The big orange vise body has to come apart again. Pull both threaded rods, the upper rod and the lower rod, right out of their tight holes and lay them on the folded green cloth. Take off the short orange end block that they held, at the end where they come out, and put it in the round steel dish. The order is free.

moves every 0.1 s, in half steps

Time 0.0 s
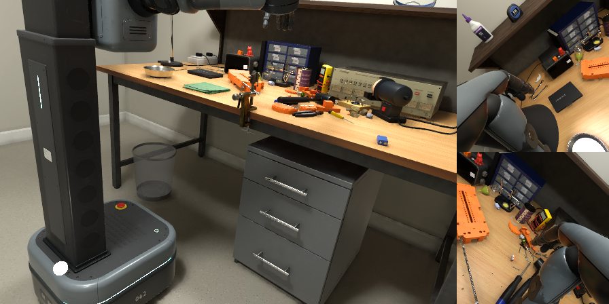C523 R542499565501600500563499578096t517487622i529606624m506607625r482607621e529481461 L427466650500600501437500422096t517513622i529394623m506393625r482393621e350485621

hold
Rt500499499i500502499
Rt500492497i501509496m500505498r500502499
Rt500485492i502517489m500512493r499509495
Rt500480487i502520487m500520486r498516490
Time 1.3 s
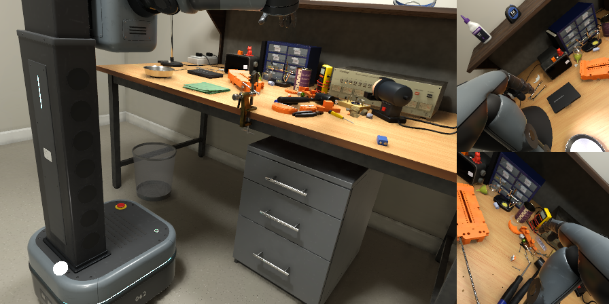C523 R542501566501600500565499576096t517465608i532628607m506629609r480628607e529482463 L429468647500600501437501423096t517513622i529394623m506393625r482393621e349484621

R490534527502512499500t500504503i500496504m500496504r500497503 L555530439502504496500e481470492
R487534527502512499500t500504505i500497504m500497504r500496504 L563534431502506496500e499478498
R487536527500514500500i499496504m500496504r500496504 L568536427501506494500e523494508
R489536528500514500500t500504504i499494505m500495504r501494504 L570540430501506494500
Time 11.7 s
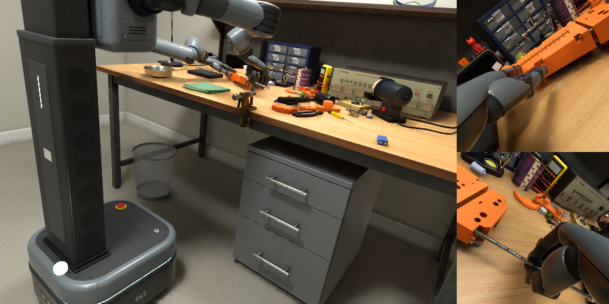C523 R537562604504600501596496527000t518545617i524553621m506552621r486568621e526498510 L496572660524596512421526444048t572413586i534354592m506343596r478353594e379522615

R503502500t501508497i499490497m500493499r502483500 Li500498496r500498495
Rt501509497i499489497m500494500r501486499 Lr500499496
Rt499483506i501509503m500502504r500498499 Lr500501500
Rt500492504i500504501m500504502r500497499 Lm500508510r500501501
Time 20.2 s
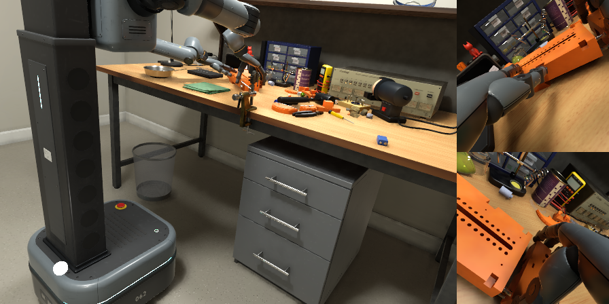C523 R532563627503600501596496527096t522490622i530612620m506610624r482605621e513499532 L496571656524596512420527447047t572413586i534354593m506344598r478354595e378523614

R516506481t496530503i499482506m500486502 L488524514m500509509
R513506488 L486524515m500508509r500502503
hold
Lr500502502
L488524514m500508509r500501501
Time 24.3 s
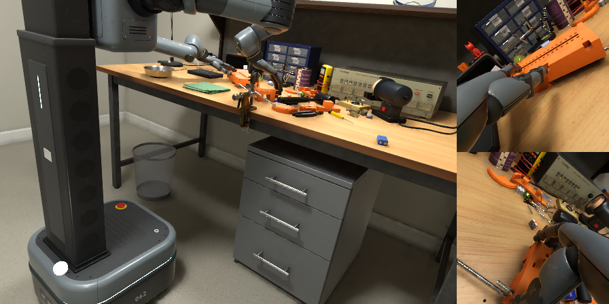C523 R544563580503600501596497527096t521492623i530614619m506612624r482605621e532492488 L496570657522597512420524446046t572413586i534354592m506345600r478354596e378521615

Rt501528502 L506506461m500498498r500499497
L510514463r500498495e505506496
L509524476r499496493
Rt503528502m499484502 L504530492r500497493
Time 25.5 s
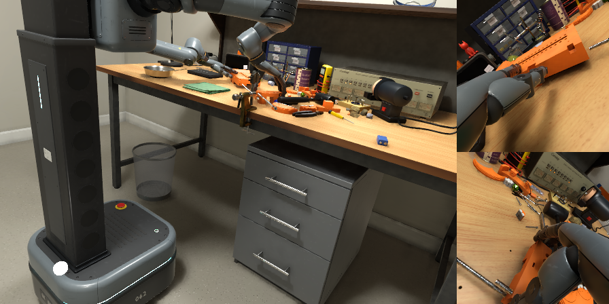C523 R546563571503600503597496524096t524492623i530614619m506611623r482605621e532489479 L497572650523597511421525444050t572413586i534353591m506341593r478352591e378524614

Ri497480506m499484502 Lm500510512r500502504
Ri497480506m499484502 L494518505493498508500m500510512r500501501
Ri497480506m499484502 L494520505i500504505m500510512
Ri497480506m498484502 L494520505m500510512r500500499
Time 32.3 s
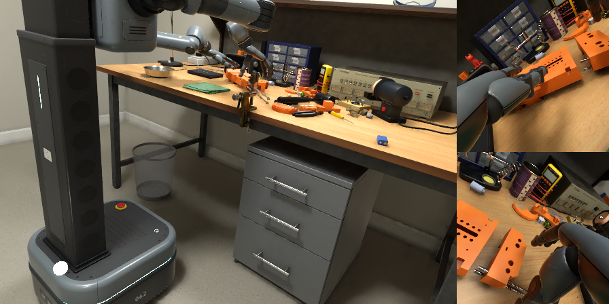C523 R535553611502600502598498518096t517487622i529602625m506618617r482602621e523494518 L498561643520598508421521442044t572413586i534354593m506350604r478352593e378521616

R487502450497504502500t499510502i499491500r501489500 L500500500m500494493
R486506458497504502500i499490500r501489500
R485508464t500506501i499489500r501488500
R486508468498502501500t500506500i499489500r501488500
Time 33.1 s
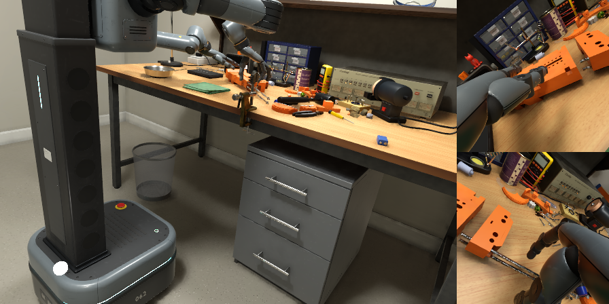C523 R531554599500600500599500516072t517508624i526574625m506618617r485572621e527494509 L498561643520598508421521443047t572413586i534354593m506344597r478352593e378521616

Rt500510500r500496500
Rt500509500r500498500
R500500497t500509500
R499498496t500509500r500499500
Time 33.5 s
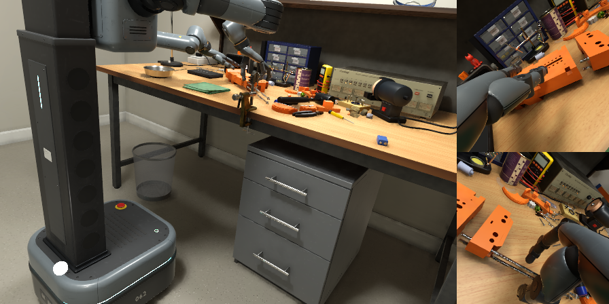C523 R531554599500600500599500516057t517519624i525567625m506618617r486568621e527494509 L498561643520598508421521443047t572413586i534354593m506344597r478352593e378521616

Rt500500499i500498499m500499501r498517500
Rt501510498i499492498m500494503r499516500
Rt500503500i500501500m500495504r500496499
Rt500501500m500491505r501489500
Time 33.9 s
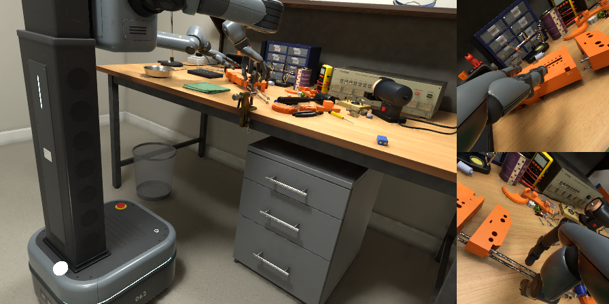C523 R531554599500600500599500516044t517527623i525563624m506614620r485579621e527494508 L498561643520598508421521443047t572413586i534354593m506344597r478352593e378521616

Rt499499501i500504501m500489505r501488500
Rm500488503
Rt500501500m500489501
Rm500489500
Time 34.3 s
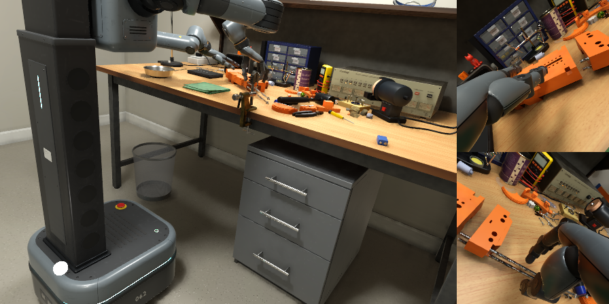C523 R531554599500600500599500516041t517526624i525567625m506600625r486567621e527494508 L498561643520598508421521443047t572413586i534354593m506344597r478352593e378521616

Rm500488500
Rm500488500
R508502497500494500500m500488500 L511500492
R520508490500486500500m500488500 L530502480503502500500
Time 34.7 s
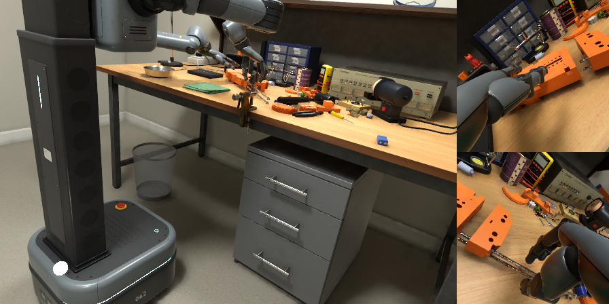C523 R531554599500600500598500517033t517527623i525567625m506585625r486567621e527494508 L498561642520598508421521442047t572413586i534354593m506344597r478352593e379521616

R528512487498480501500m500488500 L555504467506504498500e547504493
R529510489498480501500m500488500 L574506452508506497500
R522506493500486500500t500503499i500498499m500500499 L577510450509506498500
Rt501515496i499492498m500499499 L569518456507506500500
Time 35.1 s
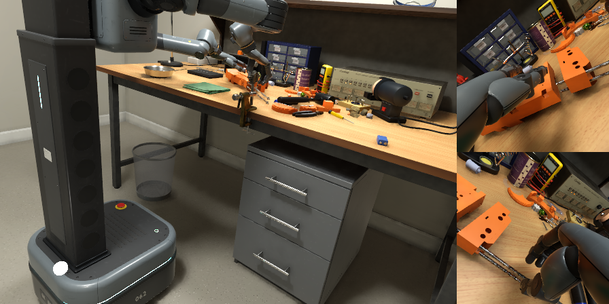C523 R537556596500600499595500530025t517527623i525566625m506573624r486567621e529494502 L513562633521597512419524447047t571413586i534354593m506344597r478352593e391523612

Rt500499500i500501500m500497500 L549528469504504499500
R497500500m500496501 L522540483
Rm500496501 L504544495
R500500500t500501500i500499500m500500499 L497538500
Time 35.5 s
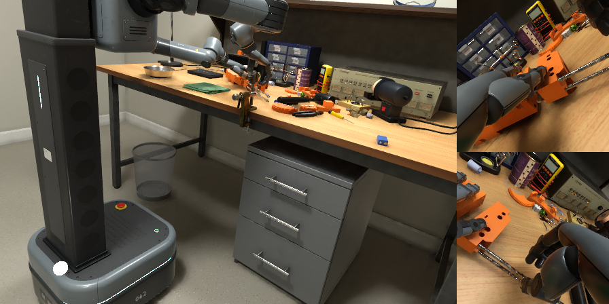C523 R537556596500600499595500531024t517528623i525567625m506570625r486567621e529494502 L520569629522597514418526449046t570411585i534354593m506344597r478352593e398526608

Rt501511498i499494499m500498499 L494534499
Rt500499500i500501500m500497500 L495530504501500504500t503504502
Lt504505503
Lt505506503
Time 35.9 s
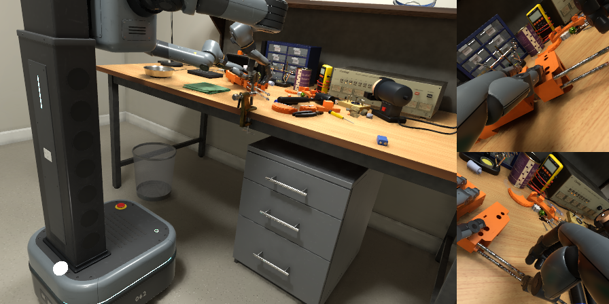C523 R537556596500600500595500530020t517530623i525566624m506567624r486567621e529494502 L520570628526596513419529449043t568409583i534354593m506344597r478352593e397527607

Rt500497501 Lt506507504
hold
hold
R504504505 Lt506508505
R505504506 L495524504t506508505
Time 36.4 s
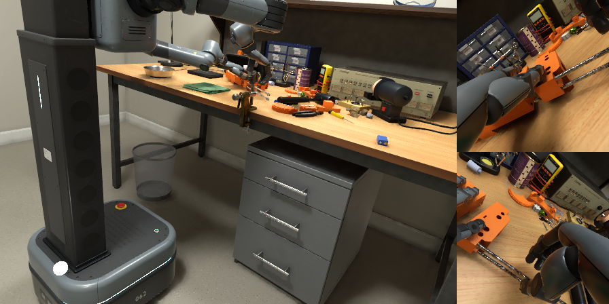C523 R537556596500600500595500530024t517527624i525567625m506567625r486567621e529494502 L520570629526596513419529449044t569410584i534354593m506344597r478352593e397527607

Lt507509506
Lt507510506
Lt507511507
R501504502t500502500i500498500m500499500r500498500 Lt508511506
R503514500501498502500t500505499 Lt508512506
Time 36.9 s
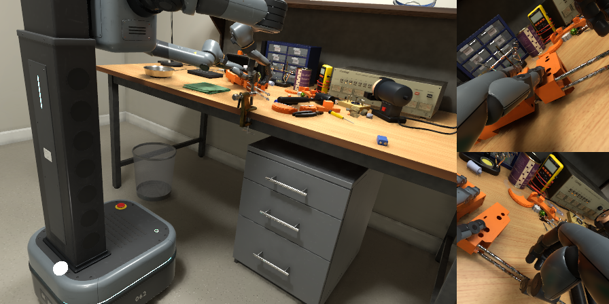C523 R537556597500600500595500530023t517527624i525567625m506567625r486567621e529494502 L520570629526596512419529449045t568411585i534354593m506344597r478352593e397527607

R502524499t500502500m500498500r500498500 Lt509512506
R502526499t500502500i500499500m500499500 Lt509512506
R501522502t501507498i500496499m500498499r500499500 Lt509512506
R501514502t500501500i500499500m500499500 Lt510513506
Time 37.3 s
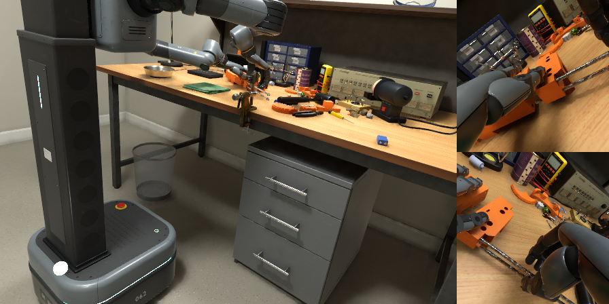C523 R537561596500600500595500531016t517531623i525564624m506565624r486565621e529496502 L520570629527596512419529448046t569411586i534354593m506344597r478352593e397527607

Rt500498500
Rt499496501 Lt510513506
Rt500500501i500498500m500498500r500497500 Lt510514506
R502504503t500503500i500496500m500495500r501494500 Lt511514506
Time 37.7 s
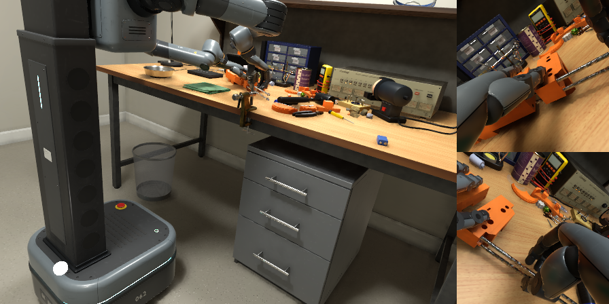C523 R537561596500600500595500531017t517530623i525564625m506564624r486564621e529496502 L520570629527596512420529448046t569412586i534354593m506344597r478352593e397527607

Rt500505500i500496500
R502502503498498501500t500505500i500496500m500495500r501494500
Rt500504500i500495500m500495500r501494500 Lt511514506
Rt500504500i500495500m500495500r501494500
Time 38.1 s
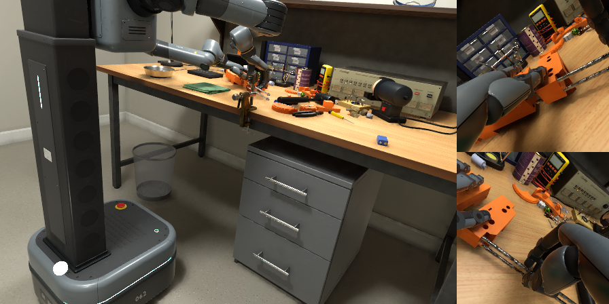C523 R537561596500600500595500532006t517536624i525558625m506557625r487556622e529496502 L520569629527596512420529448047t570412586i534354593m506344597r478352593e397527607

Rt500504500i500495500m500495500r500495499
R503504500t500499500i500495500m500500499r500499499 Lt511514506
Rt500505498i500498499m500499499r500498499
Rt501513496i500496498m500497499 Lt510514505
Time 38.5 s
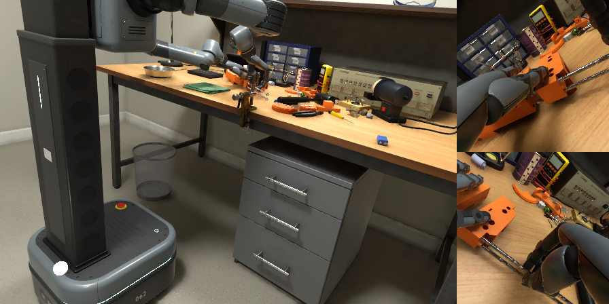C523 R537561596500600500595500532003t517535624i524555625m506555624r487553621e529496502 L520569629527596512420529448048t572414587i534354593m506344597r478352593e397527607

Rt502519493i499493496m500495498r500498499
Rt502519493i499491496r500497499
Rt502519493m500494497
Lt509514505
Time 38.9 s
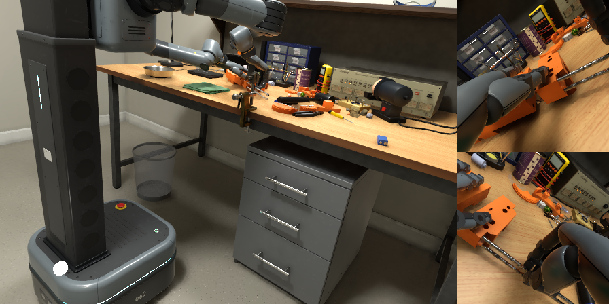C523 R537561596500600500595500532001t517537623i524555624m506554624r487553621e529496502 L520569629527596512420529448049t573415586i534354593m506344597r478352593e397527607

Lt508512505
hold
Lt507510505
hold
Lt506510505
Lt507511506
hold
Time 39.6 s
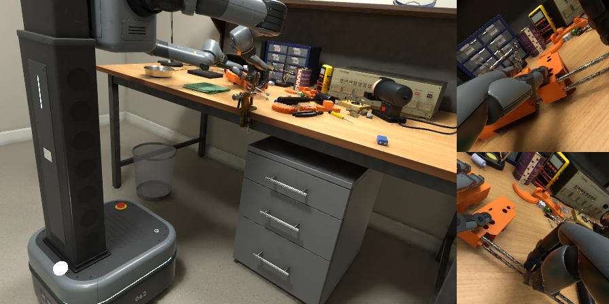C523 R537561596500600500595500532001t517537623i524555624m506554624r487553621e529496502 L520569629527596512419529448049t573414586i534354593m506344597r478352593e397527607

R504504502
Lt506510505
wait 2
R507504492 Lt506509505
R510504483
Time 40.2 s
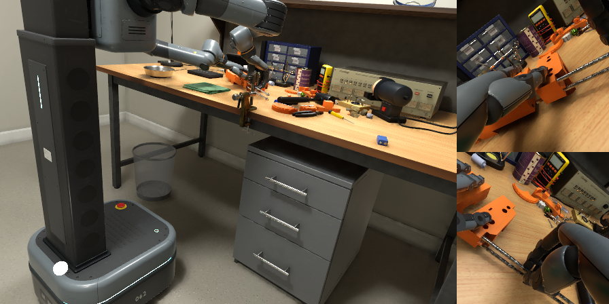C523 R537561596500600500595500532001t517537623i524555624m506554624r487553621e529496501 L520569629527596512419529448049t572414586i534354593m506344597r478352593e397527607

R513506470 Lt505509505
R515506464 Lt505509505
R518506457t503518493r500496498 Lt504508505
R519506456 L492532506
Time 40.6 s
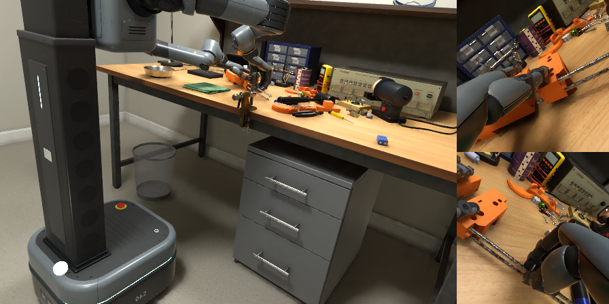C523 R539561589500600500595500533001t517537623i524555624m506554624r487553621e531494495 L520569628527596512419529449049t574415587i534354593m506344597r478352593e397527607

R520506453 Lt503507505
R520506453 Lt502506505
R519506456
R513502468
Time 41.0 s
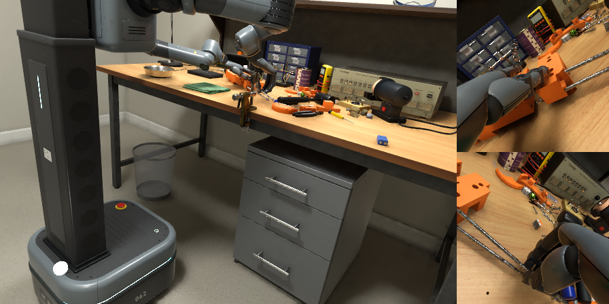C523 R543562579500600500595500532000t518538623i524555624m506554624r487552620e532492485 L521569628527596512419529449048t572414587i534354593m506344597r478352593e397527607

R506502485 L493530508t504508505
R503504500t500517493r500499500 L492530509
hold
hold
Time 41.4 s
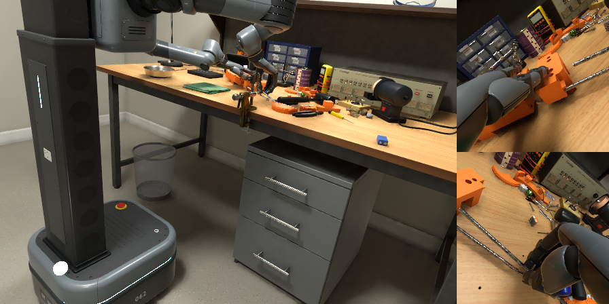C523 R543562577500600500595500532000t518538623i524555624m506554624r487552621e532491483 L521569628527596512419529449048t572414587i534354593m506344597r478352593e397527607

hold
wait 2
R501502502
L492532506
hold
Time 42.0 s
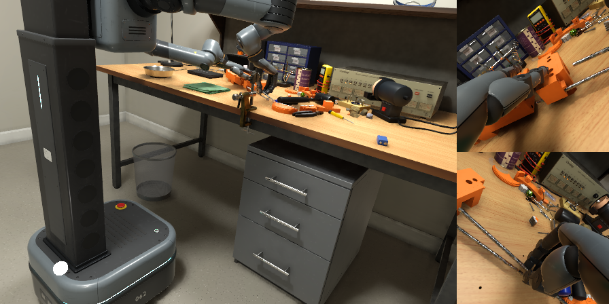C523 R543562577500600500595500532000t518538623i524555624m506554624r487552621e532491483 L521569628527596512419529449048t572414587i534354593m506344597r478352593e397527607

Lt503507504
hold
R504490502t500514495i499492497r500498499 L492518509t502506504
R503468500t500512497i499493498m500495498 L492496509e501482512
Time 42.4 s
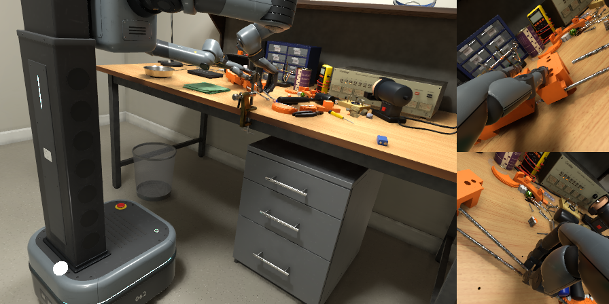C523 R543560577500600500595500532000t517539623i524554624m506553624r487552621e532491483 L520569628525596512419528449050t573415587i534354593m506344597r478352593e397527607

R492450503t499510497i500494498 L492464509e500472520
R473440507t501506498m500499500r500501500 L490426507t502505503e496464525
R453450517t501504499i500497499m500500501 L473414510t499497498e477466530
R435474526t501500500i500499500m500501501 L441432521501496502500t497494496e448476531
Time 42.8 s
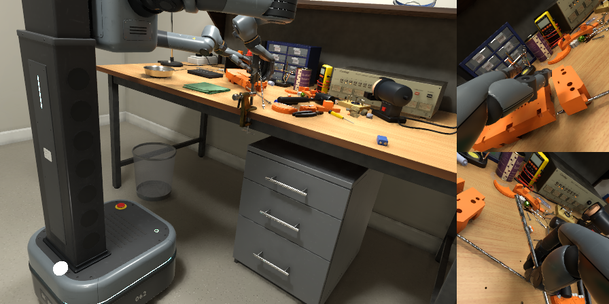C523 R536549579499600500595501532000t517542622i524553624m506552624r487552620e532487484 L515555631522596514418526449053t574418589i534354593m506344597r478353593e395521612

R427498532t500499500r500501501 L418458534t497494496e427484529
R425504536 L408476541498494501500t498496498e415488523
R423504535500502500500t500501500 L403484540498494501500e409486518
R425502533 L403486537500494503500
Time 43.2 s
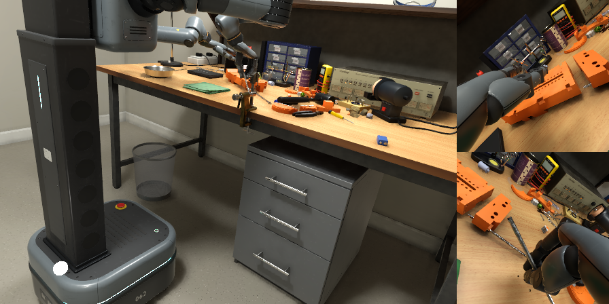C523 R520550587500600500595500531000t517540623i524553624m506553625r487553621e531490496 L495549639521597515421526445048t572413586i534354593m506344597r478353593e377518617

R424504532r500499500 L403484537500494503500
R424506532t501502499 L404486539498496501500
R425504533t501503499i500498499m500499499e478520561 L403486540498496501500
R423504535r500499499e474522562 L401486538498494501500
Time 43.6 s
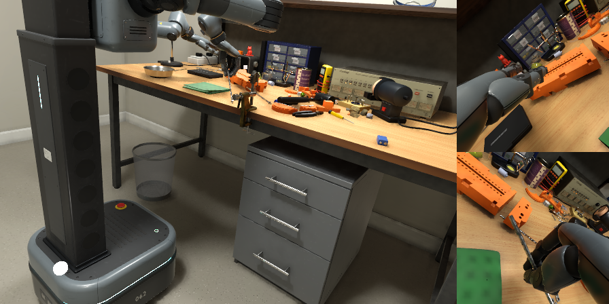C523 R503551594499600500595501531000t517541623i524553624m506552624r487552621e527494509 L474546647520597515422525442047t571413586i534354593m506344597r478353593e357513618

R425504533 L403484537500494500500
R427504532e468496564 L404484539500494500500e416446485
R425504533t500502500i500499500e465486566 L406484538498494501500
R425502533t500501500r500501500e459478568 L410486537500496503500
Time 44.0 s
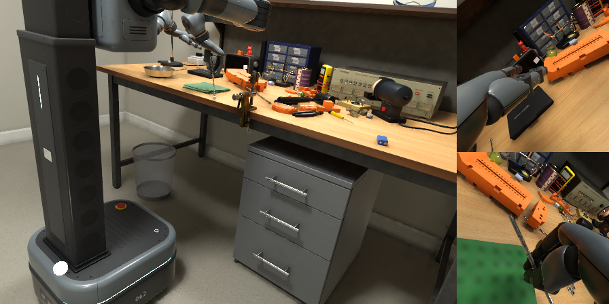C523 R487552602500600500595501531000t517541623i524553624m506552624r487552620e520494523 L454543656520597516425525439047t571413586i534354593m506344597r478353593e339502614

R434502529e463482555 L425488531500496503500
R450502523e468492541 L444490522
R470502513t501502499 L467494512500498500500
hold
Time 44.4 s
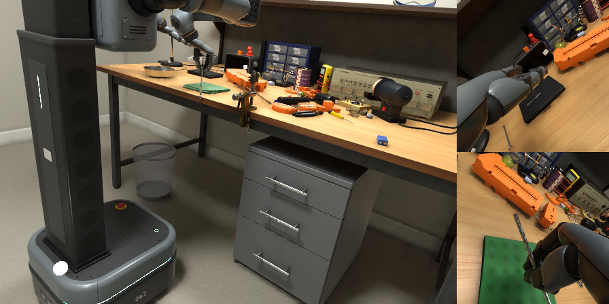C523 R477552606500600500595500531000t517541623i524553624m506552624r487553620e513492533 L443541660519597516426525437047t571413586i534354593m506344597r478353593e329492610

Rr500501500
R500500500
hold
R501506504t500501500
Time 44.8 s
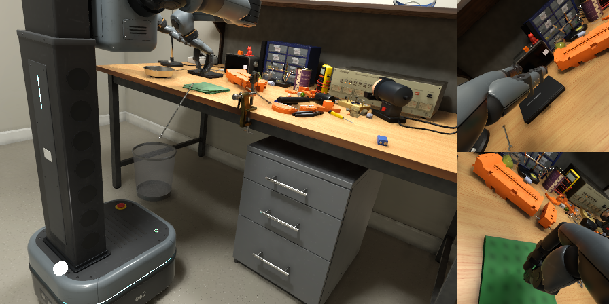C523 R477552606499600500595501531000t517541623i524553624m506552624r487553620e513492533 L443541660519597516426525437047t571413586i534354593m506344597r478353593e329492610

R501514512t500502499i500498499
R503522518t500503499
R504524519t501504499i500497499m500499500
R504522519t501505499
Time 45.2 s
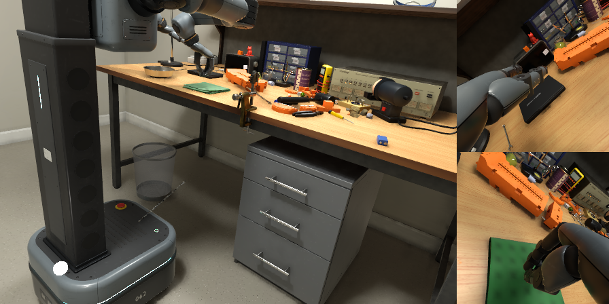C523 R478557610499600500595501531000t517542622i524553624m506552624r487553620e511493535 L443541660519597516426525437047t571413586i534354593m506344597r478353593e329492610

R503520520502500499500
R507518522
R508514524i500496499
R511512524
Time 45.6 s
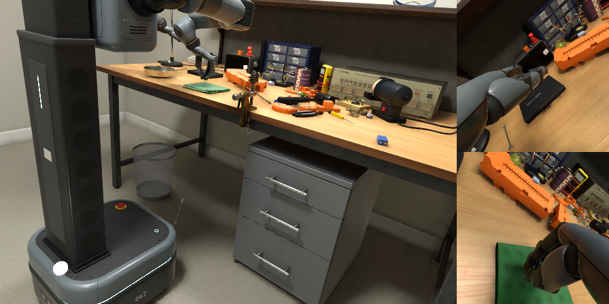C523 R479560615500600500595500531000t517542623i524553624m506552624r487553620e508495537 L443541660518597516426525437047t571413586i534354593m506344597r478353593e329492610

R512508526t501505498m500498499
R512504526
R514502525
R514504525
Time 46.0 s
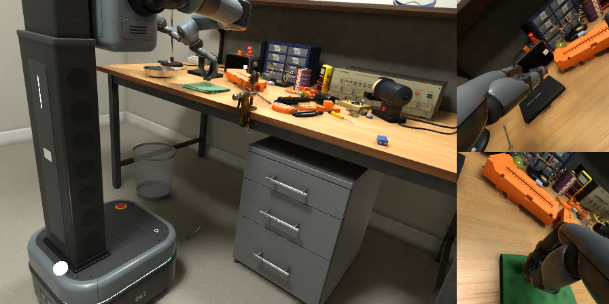C523 R482562621500600500595500531000t517542622i524553624m506552624r487553620e506495539 L443541660519597516426525437047t571413586i534354593m506344597r478353593e329492610

R514504525
R512502519
hold
hold
